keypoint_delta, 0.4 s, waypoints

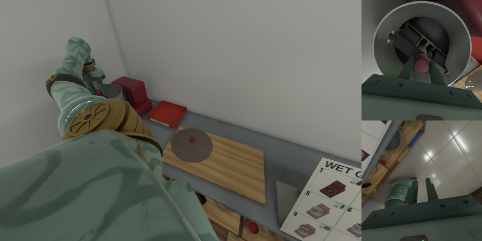R 539 454 -223, 0 100 0, 52 0 -85, 22. L -446 355 608, -1 100 0, 100 1 -1, 39. Base. Head 64 43. Camera 599, 0 68 73, 100 0 0

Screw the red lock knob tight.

R500500500 L499501500512499504491500498 B500500500
